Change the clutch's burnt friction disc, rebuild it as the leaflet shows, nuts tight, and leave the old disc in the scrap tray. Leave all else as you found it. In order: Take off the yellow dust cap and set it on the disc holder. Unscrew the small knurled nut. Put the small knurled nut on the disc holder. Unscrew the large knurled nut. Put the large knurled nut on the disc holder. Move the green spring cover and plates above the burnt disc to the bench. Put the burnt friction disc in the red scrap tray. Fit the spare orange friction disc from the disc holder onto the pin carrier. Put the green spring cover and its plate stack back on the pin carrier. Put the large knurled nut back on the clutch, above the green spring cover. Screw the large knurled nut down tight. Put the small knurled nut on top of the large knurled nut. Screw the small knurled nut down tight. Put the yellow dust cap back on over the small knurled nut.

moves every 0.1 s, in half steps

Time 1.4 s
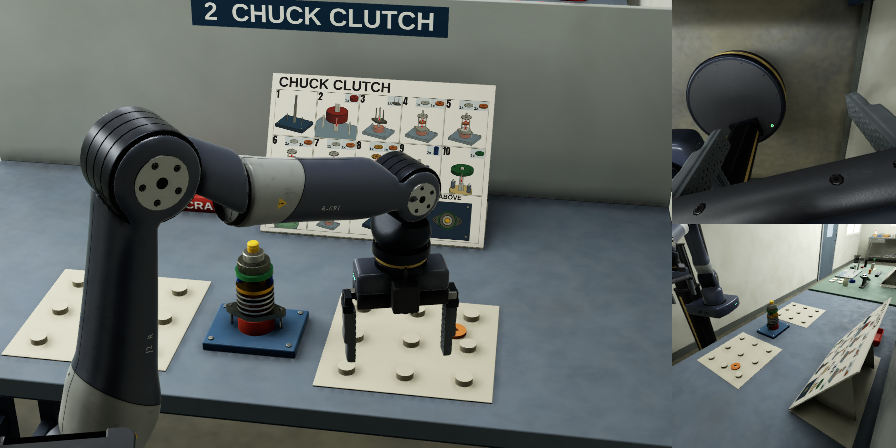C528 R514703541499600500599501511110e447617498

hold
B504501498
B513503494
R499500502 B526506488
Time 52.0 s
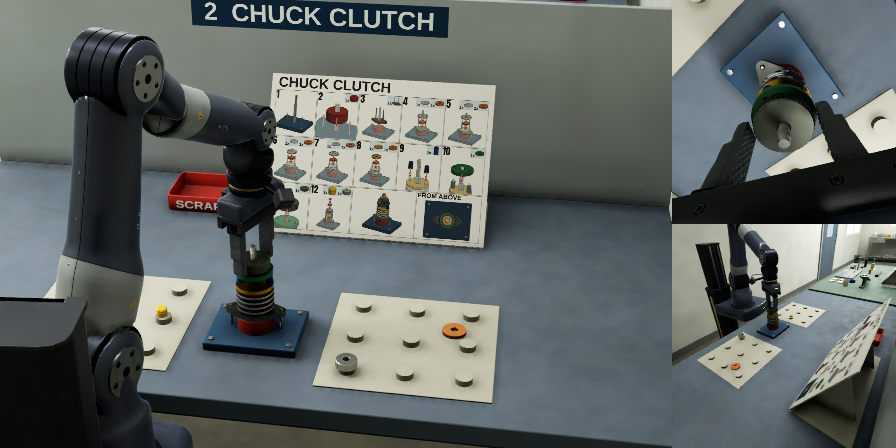C528 R463722630499600500446499416059e430619567

R499500498500500500480
hold
hold
hold
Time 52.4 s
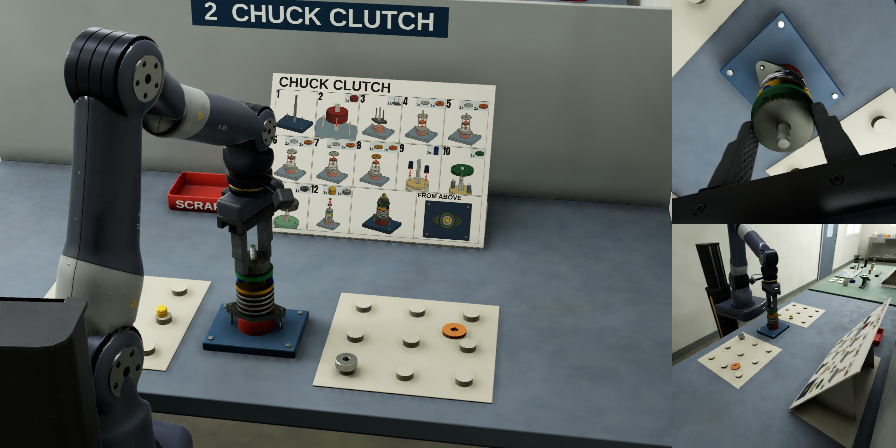C528 R463722629499600500445499416051e430619567

R502498499500492500500
R502498499500452500500
R502498499502412499500
R502498499500394500500
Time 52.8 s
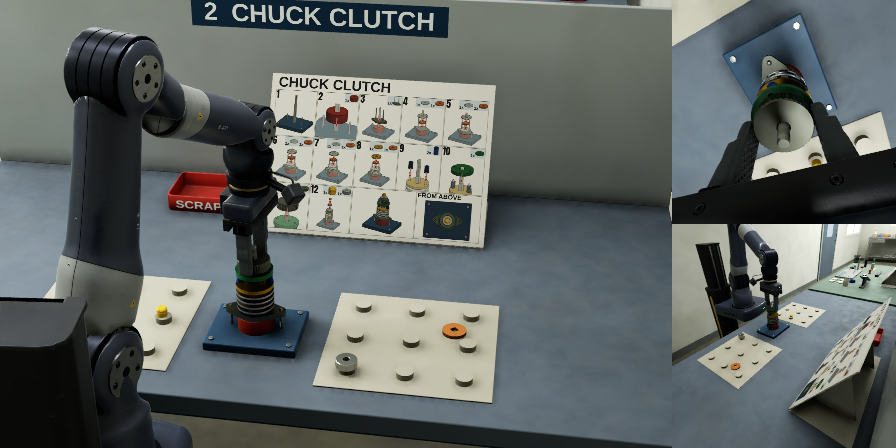C528 R463722629499600500477499403050e430619567

R502498499500390500500
R500498500500388500500
R500498500500390500500
R500498500500390500500
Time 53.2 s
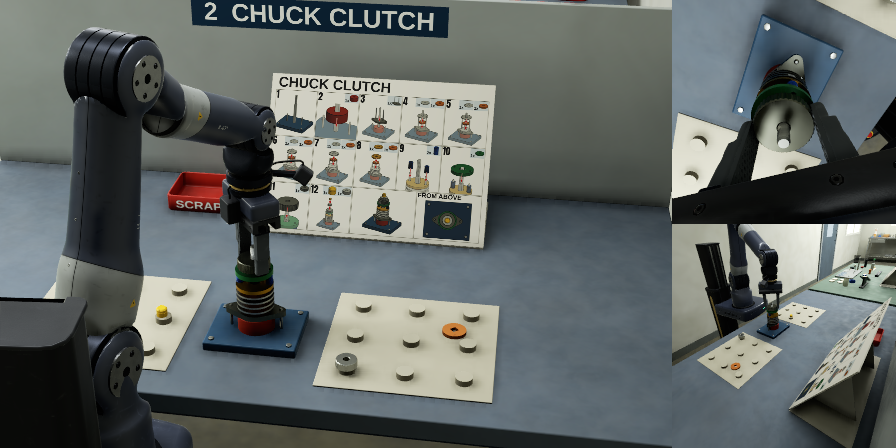C528 R463722629499600499557500418050e430618567

R501498502500390500500
R501498502500390500500
R501498502500390500500
R501498502500390500500
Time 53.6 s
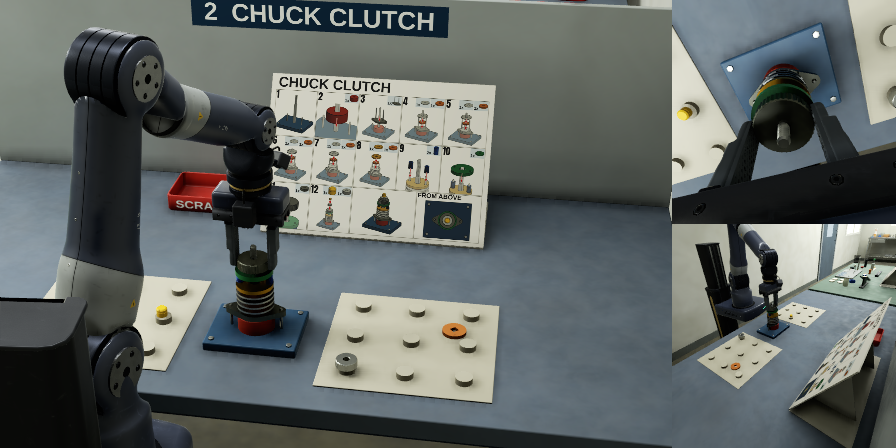C528 R463722629499600499597500476050e430619567

R501498502500390500500
R499498502500390500500
R499498502500390500500
R498498501500390500500
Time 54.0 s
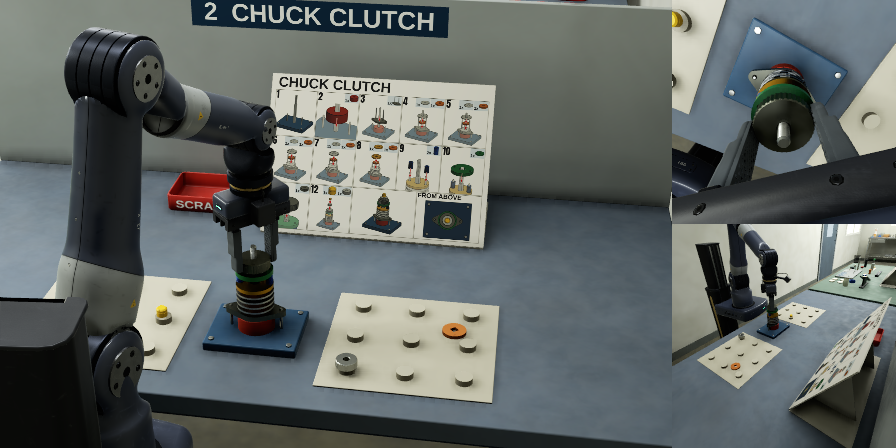C528 R463722629500600499576501565050e430619567

R498498501500392500500
R498498501500388500500
R498498501500390500500
R498498501500392500500
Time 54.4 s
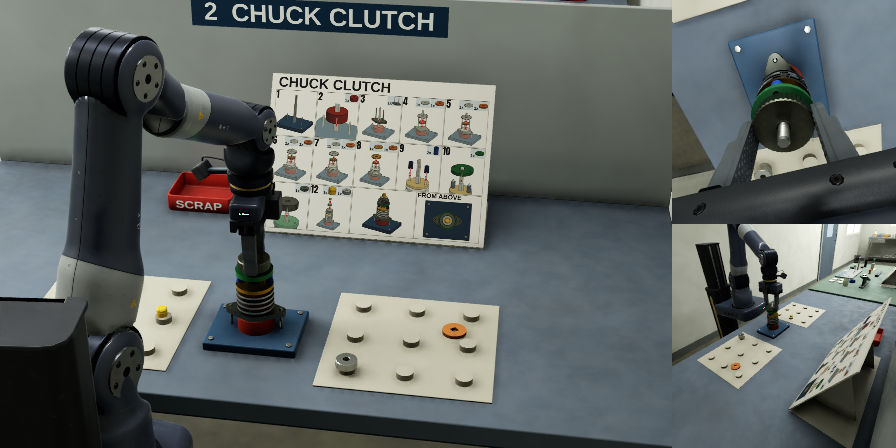C528 R463722629500600500514501599050e430618567

R498498501500390500500
R498498499500390500500
R498498499500398500510
R498498499500436500509
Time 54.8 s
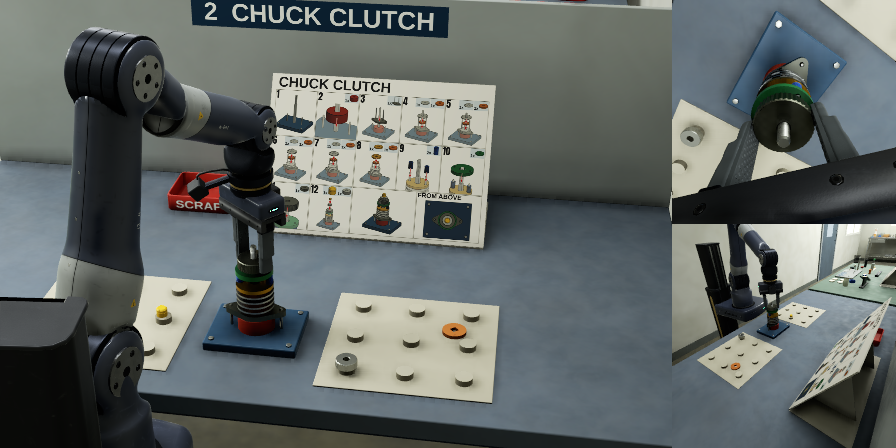C528 R463722630499600500430500571051e430618567

R498498499500478500500
hold
hold
hold
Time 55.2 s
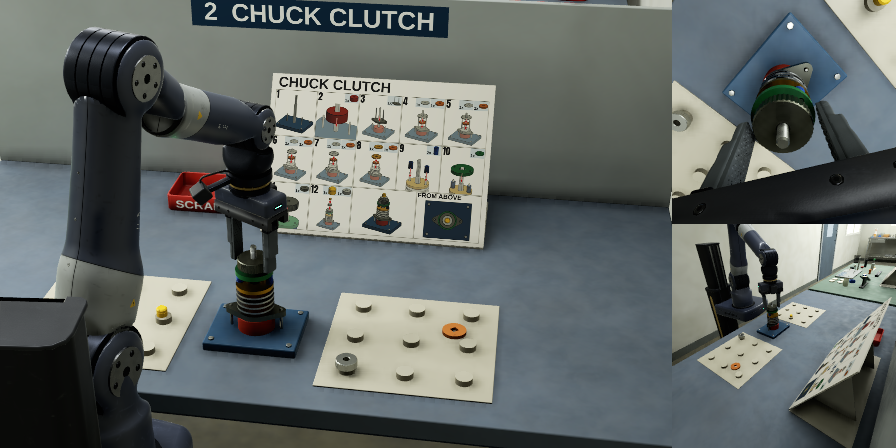C528 R463722629499600500423500564059e430618567

R502500499500548500500
R502500499500594500500
R500500500500610500500
R499500498500610500500
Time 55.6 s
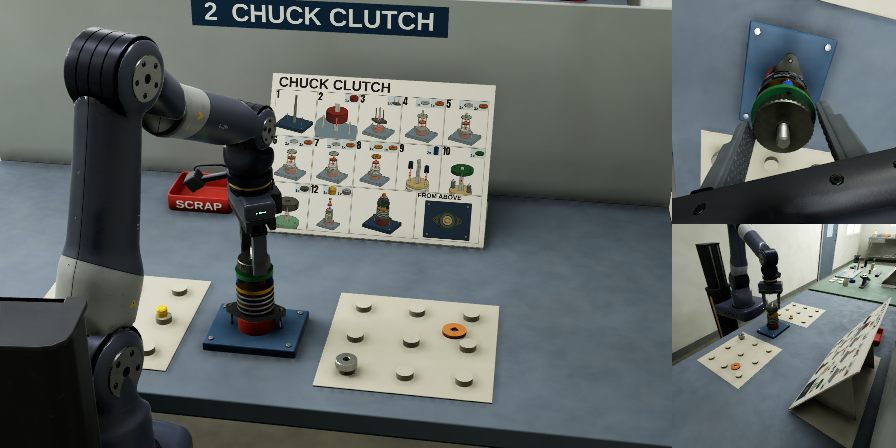C528 R463722630500600500478500598059e430618567

R499500498500610500500
R500498500500610500500
R500498500500608500500
R499500498500608500500
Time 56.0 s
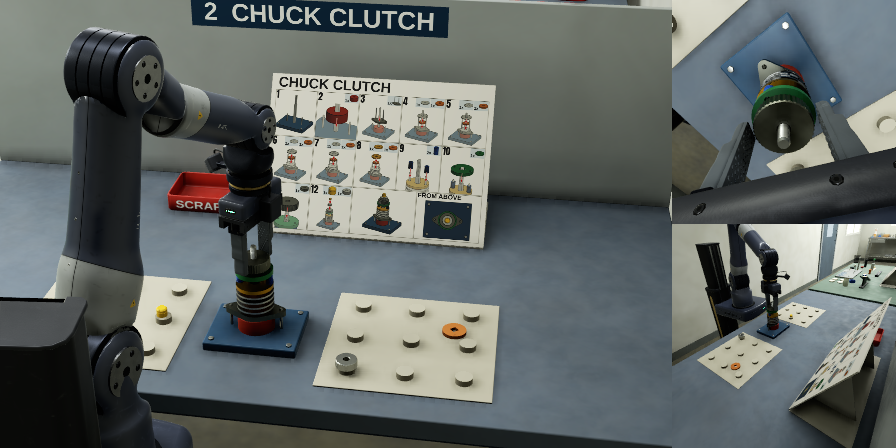C528 R463722629500600499557501582059e430618567

R499500498500612500500
R500500500500610500500
R500500500501608502500
R500500500501610502500
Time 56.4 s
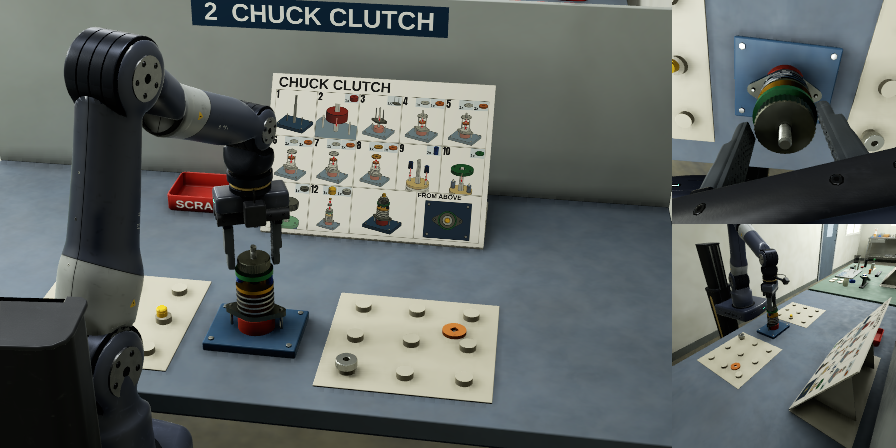C528 R463722630499600500599501511059e430619567

R501498498500610500500
R501498498500608500500
R500500500500608500500
R500500500500610500500
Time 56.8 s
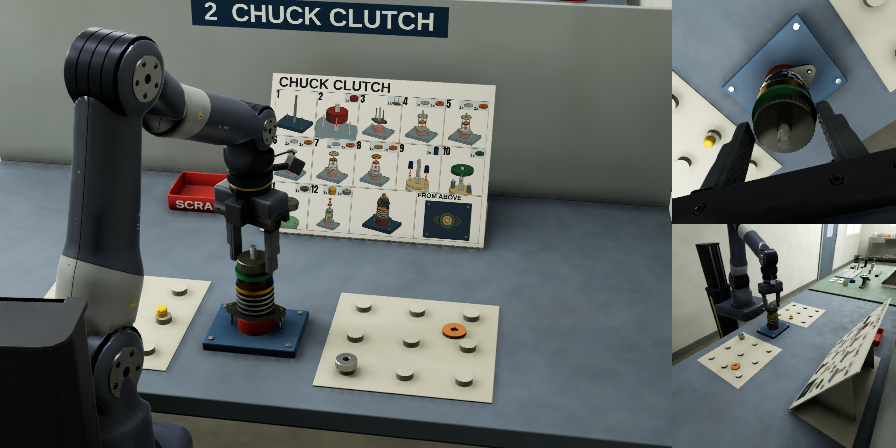C528 R463722630499600500575500434059e430618567

R500500500500610500500
R499498498500610500500
R499498498500610500500
R500500500500608500500
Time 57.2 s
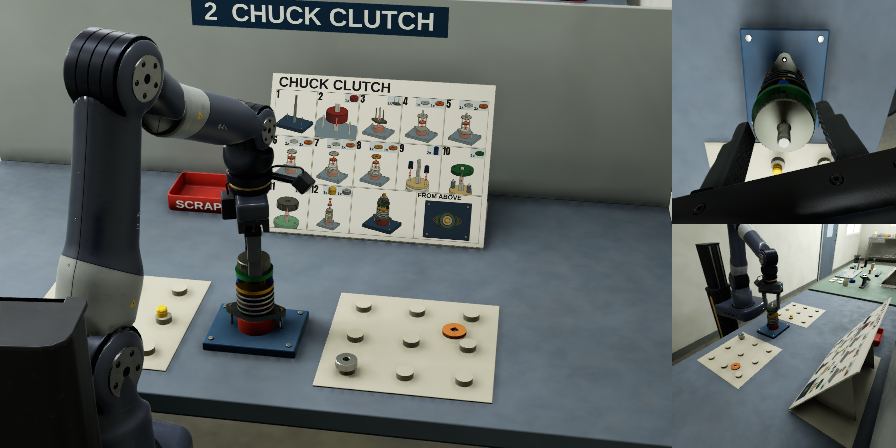C528 R463722629499600500503500400059e430618567

R500500500500610500500
R500500500500604500500
R499498498502564499500
R499498498502522499500
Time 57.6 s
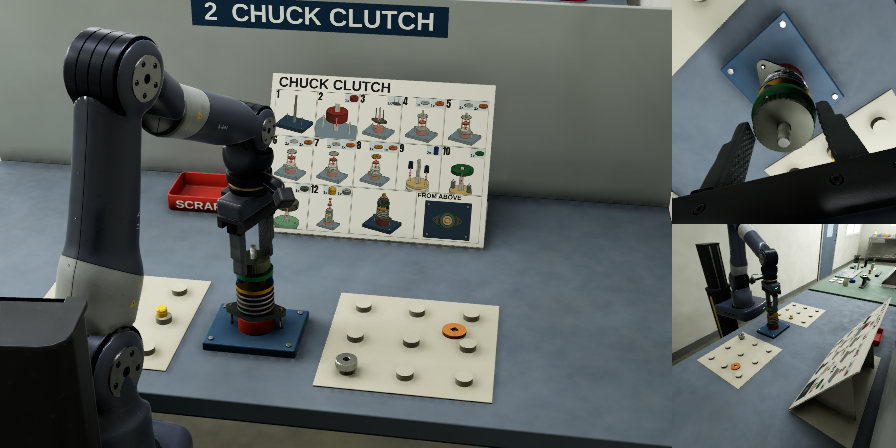C528 R463722630500600500447500415059e430618567

hold
R502500499500500500479
hold
hold
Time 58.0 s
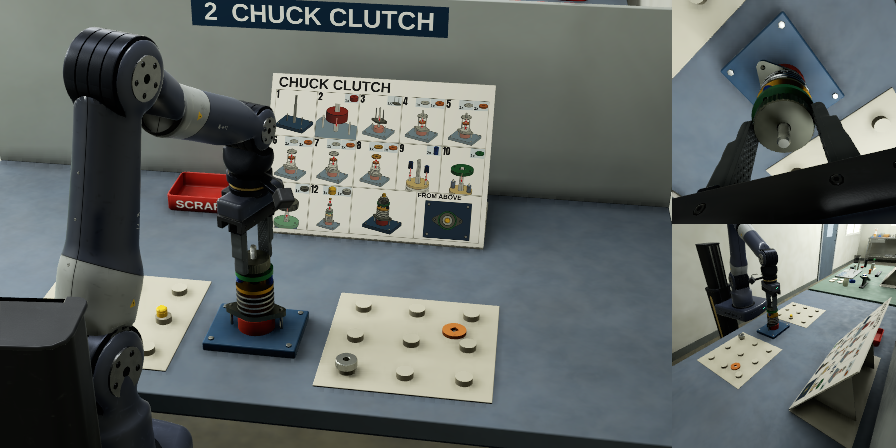C528 R463722629500600500445500416051e430618566

hold
R500500500500492500500
R500500500500452500500
R500500500500412500500
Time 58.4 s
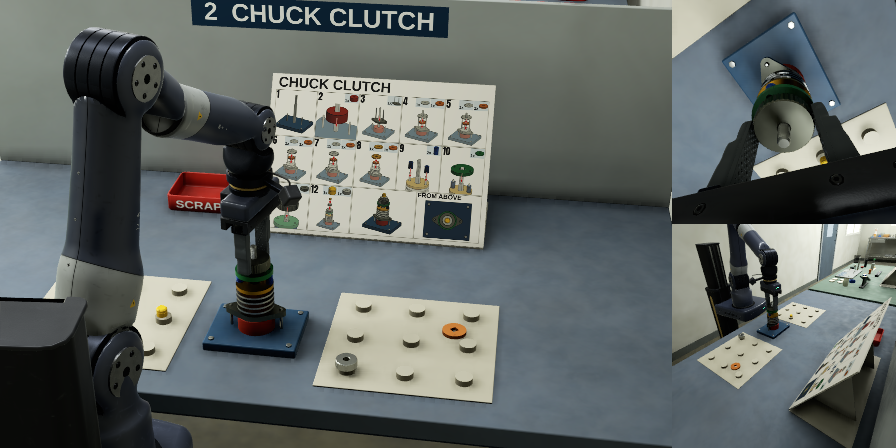C528 R463722629500600500468500405051e430618566

R500500500500394500500
R500500500500392500500
R500500500500390500500
R500500500500390500500
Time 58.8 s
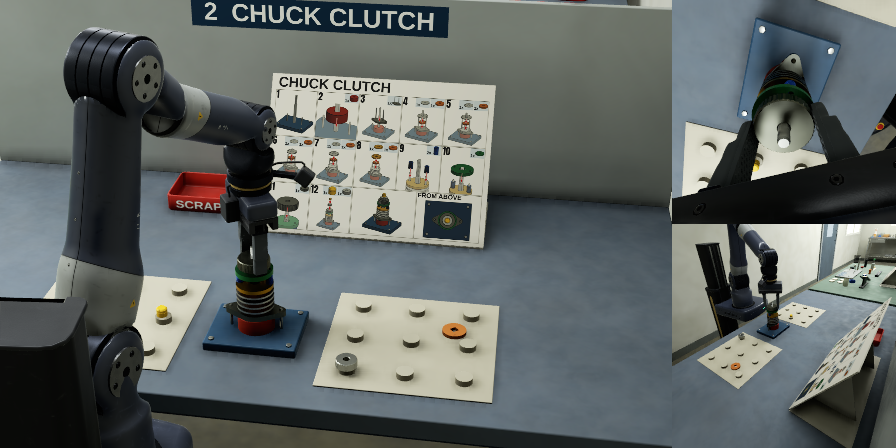C528 R463722629499600500548500412051e430618566

R500500500500390500500
R500500500500392500500
R500500500500392500500
R500500500500390500500
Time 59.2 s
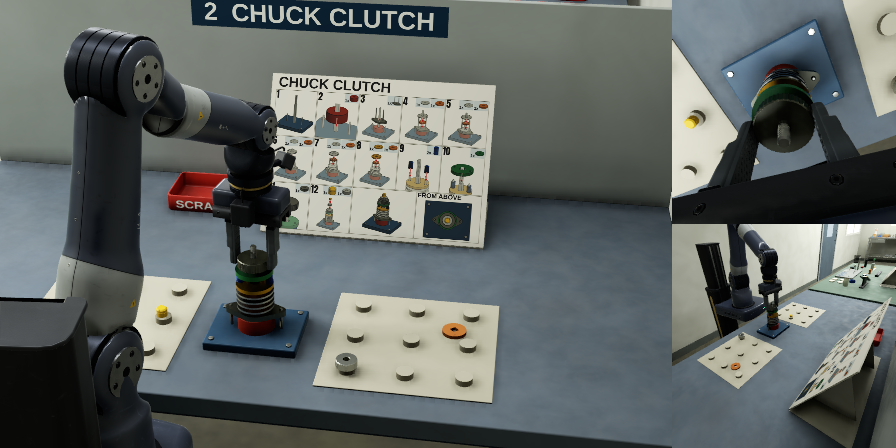C528 R463722629499600500597501476051e430618567

R500500500500390500500
R500500500500390500500
R500500500502390499500
R500500500502390499500
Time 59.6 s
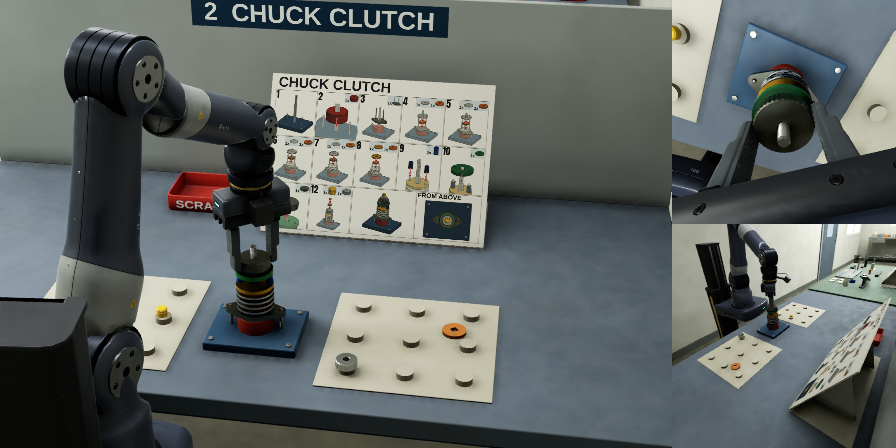C528 R463721629499600500583501556051e430618567

R500500500500392500500
R500500500502392499500
R500498500502390499500
R500498500502390499500
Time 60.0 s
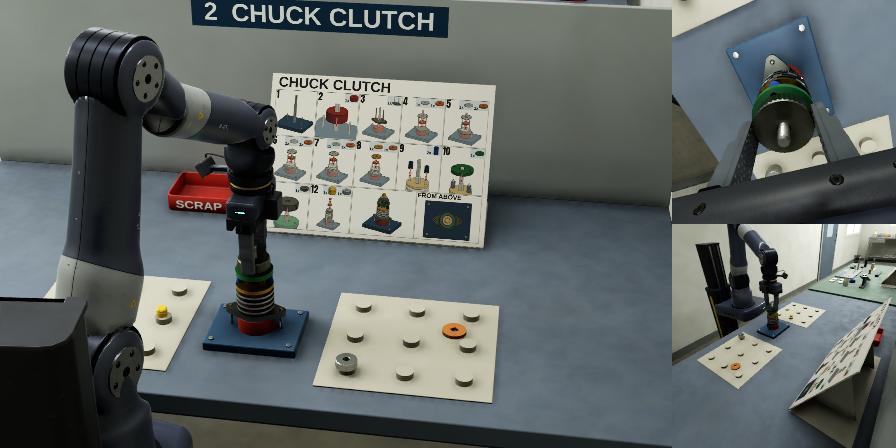C528 R463721629499600499514501599051e430619567

R500496500502390499500
R500496500502392499500
R500494500502392499500
R500494500502398499500
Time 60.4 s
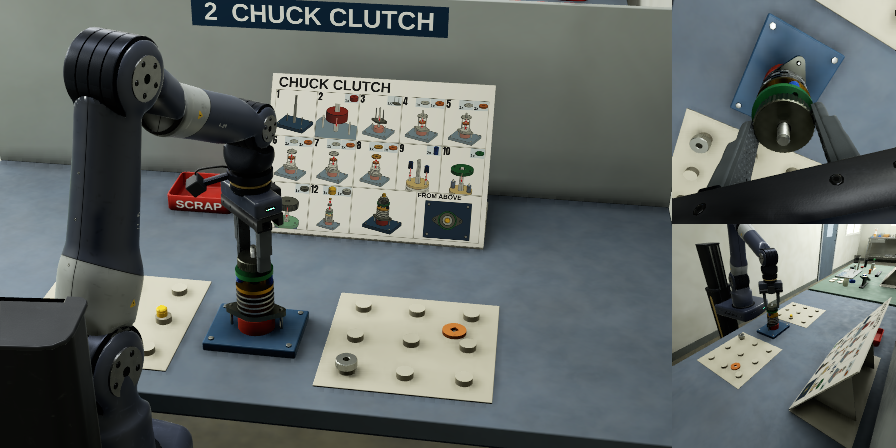C528 R463721629499600500437500578051e430618566

R499496498500436500500
R499498498500478500500
hold
R500500500500500500500
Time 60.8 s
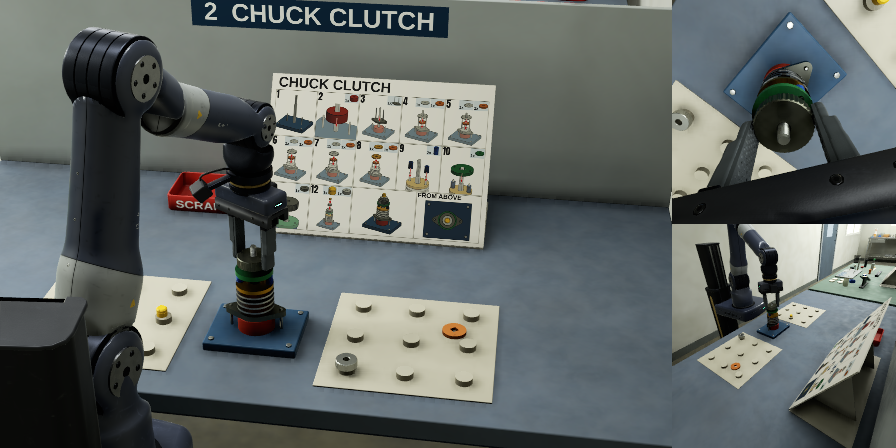C528 R463721629500600500423500564051e429618566

R500498500500502500500
R500484500500518500500
R499470498500538500500
R499454498500558500500
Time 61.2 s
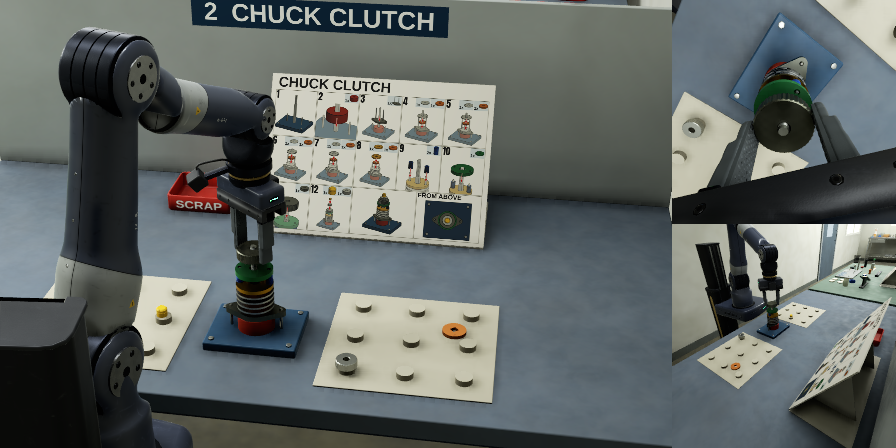C528 R463716629500600500438500578051e429618565

R498444499500574500500
R489450497500582500500
R474466491500584500500
R450492486501582502500
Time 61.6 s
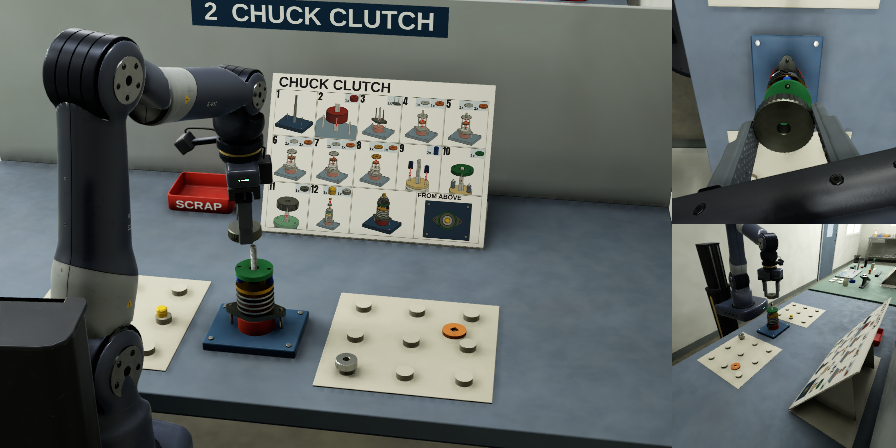C528 R459707628500600500495500600051e425616559

R427514481501582502500
R418532477500582500500
R417544475500584500500
R420554477501584502500
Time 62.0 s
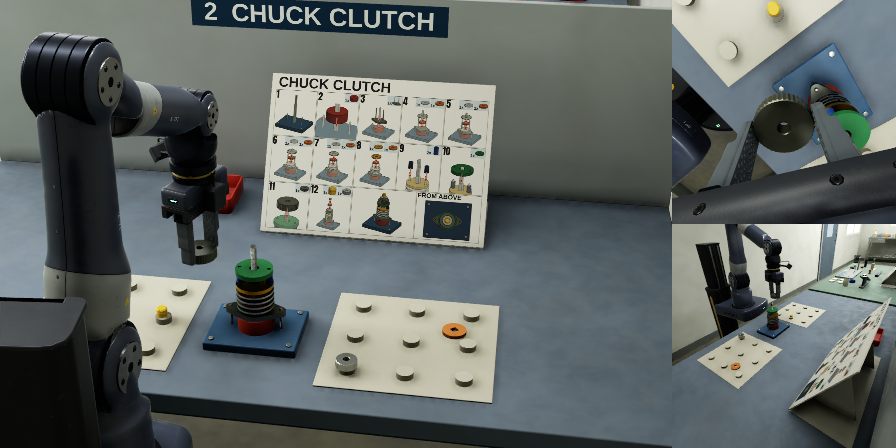C528 R443714624500600500548500588051e420615553

R427558479501584502500
R429566480501584502500
R436570482501582502500
R443578484501584502500
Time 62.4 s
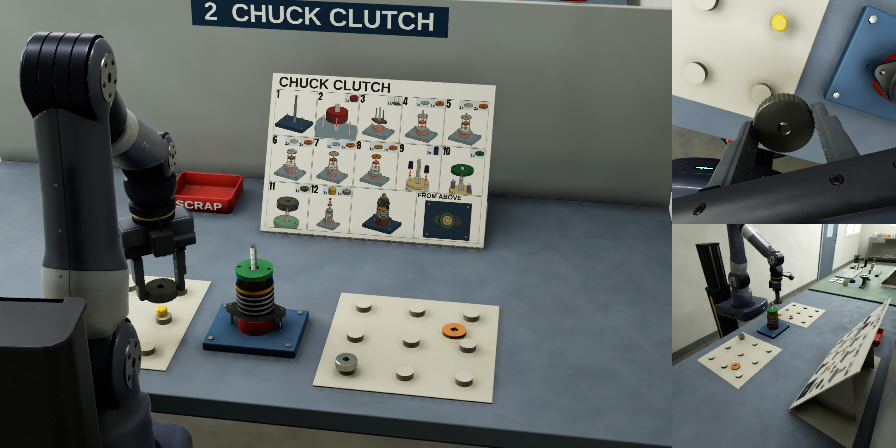C528 R428728619500600500591500542051e419615556

R454582485501584502500
R470578490501584502500
R484568495501582502500
R493550496501566502500
